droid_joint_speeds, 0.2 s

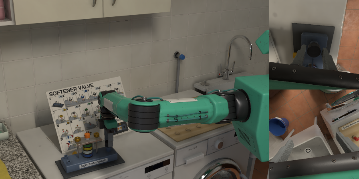R joints 81 66 -61 121 98 -110 56, 460 -332 216, 0 0 -100, 0 100 0, 110. L joints 65 117 -78 111 -83 76 -87, 286 666 92, 1 0 -100, -99 -13 -1, 40. Torso joints 604. Base. Camera -1030 911 869, 90 -25 -37, -26 -97 2

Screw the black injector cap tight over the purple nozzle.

[0.00, 0.00, 0.00, 0.00, 0.00, 0.00, 0.00, 0.00, -0.07, 0.01, 0.04, 0.01, 0.02, -0.05, 2.08, 0.63, 0.001, 0.000, 0.000, 0.00]
